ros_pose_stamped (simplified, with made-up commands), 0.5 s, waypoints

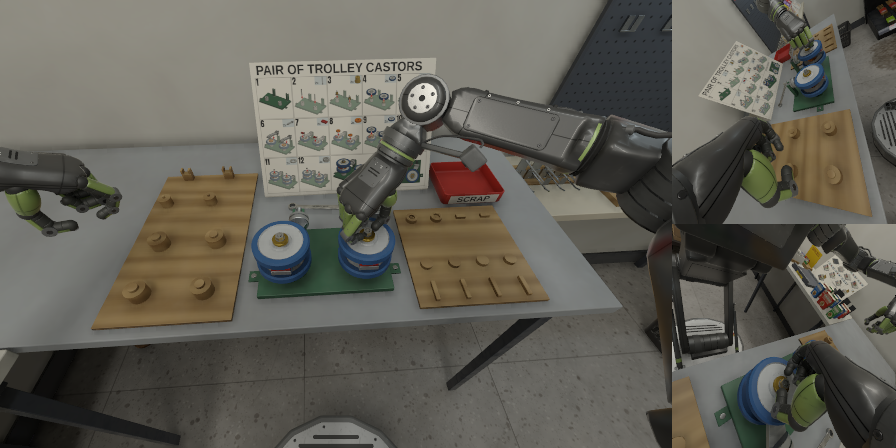R 417 -51 107, -1 1 -100, -62 78 1, 10, tips 17 29 106, 18 65 108, 7 44 74, -10 41 66, -21 40 59. L 388 370 167, 1 0 -100, -56 83 -1, 13, tips 18 -27 106, 17 -67 107, 6 -44 75, -10 -40 66, -22 -39 59. Base. Head 0 48. Camera 101 1 488, 67 0 -75, 0 -100 0
right_pose: {position: {x: 0.4171, y: -0.0512, z: 0.1067}, orientation: {x: 0.328, y: -0.945, z: -0.005, w: 0.003}}
right_gripper: {position: 0.0104}
right_thumb: {thumb_x: 0.0172, thumb_y: 0.0293, thumb_z: 0.1065}
right_index: {index_x: 0.0178, index_y: 0.0654, index_z: 0.1076}
right_middle: {middle_x: 0.0067, middle_y: 0.0438, middle_z: 0.0739}
right_ring: {ring_x: -0.0101, ring_y: 0.0405, ring_z: 0.0658}
right_little: {little_x: -0.0210, little_y: 0.0395, little_z: 0.0593}
left_pose: {position: {x: 0.3880, y: 0.3697, z: 0.1666}, orientation: {x: -0.292, y: 0.956, z: -0.004, w: 0.007}}
left_gripper: {position: 0.0131}
left_thumb: {thumb_x: 0.0176, thumb_y: -0.0271, thumb_z: 0.1059}
left_index: {index_x: 0.0175, index_y: -0.0667, index_z: 0.1074}
left_middle: {middle_x: 0.0063, middle_y: -0.0436, middle_z: 0.0746}
left_ring: {ring_x: -0.0101, ring_y: -0.0402, ring_z: 0.0657}
left_little: {little_x: -0.0215, little_y: -0.0389, little_z: 0.0595}
base: {forward: 0.0000, left: 0.0000, turn_left: 0.000}
head: {pan: 0.001, tilt: 0.839}

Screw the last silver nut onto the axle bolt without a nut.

right_pose: {position: {x: 0.4154, y: -0.0505, z: 0.1076}, orientation: {x: 0.748, y: -0.663, z: -0.005, w: -0.001}}
right_gripper: {position: 0.0105}
right_thumb: {thumb_x: 0.0172, thumb_y: 0.0292, thumb_z: 0.1065}
right_middle: {middle_x: 0.0067, middle_y: 0.0439, middle_z: 0.0740}
right_ring: {ring_x: -0.0101, ring_y: 0.0405, ring_z: 0.0651}
right_little: {little_x: -0.0215, little_y: 0.0396, little_z: 0.0586}
left_pose: {position: {x: 0.3880, y: 0.3694, z: 0.1670}, orientation: {x: -0.292, y: 0.956, z: -0.004, w: 0.007}}
left_gripper: {position: 0.0132}
left_thumb: {thumb_x: 0.0177, thumb_y: -0.0270, thumb_z: 0.1059}
left_index: {index_x: 0.0166, index_y: -0.0670, index_z: 0.1076}
left_middle: {middle_x: 0.0069, middle_y: -0.0437, middle_z: 0.0744}
left_ring: {ring_x: -0.0102, ring_y: -0.0402, ring_z: 0.0652}
left_little: {little_x: -0.0216, little_y: -0.0390, little_z: 0.0600}
base: {forward: 0.0002, left: 0.0007, turn_left: 0.000}
head: {pan: 0.004, tilt: 0.837}
